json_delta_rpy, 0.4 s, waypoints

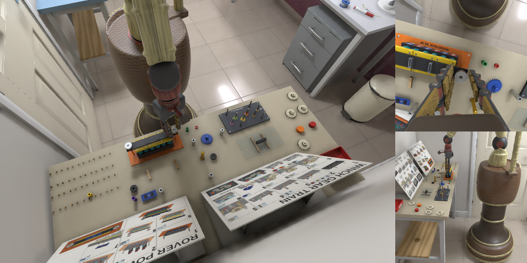R 458 -147 102, 0 0 -100, -9 100 0, 31. Base. Camera 812 -298 774, -38 29 -88, 57 82 2

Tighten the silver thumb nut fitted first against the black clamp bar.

{"arm": {"position": {"x": -0.3, "y": 0.1, "z": 1.2}, "rotation": {"roll": 0.0, "pitch": 0.1, "yaw": 52.8}}, "base": {"forward": 0.3, "left": 0.3, "turn_left": 0.0}}
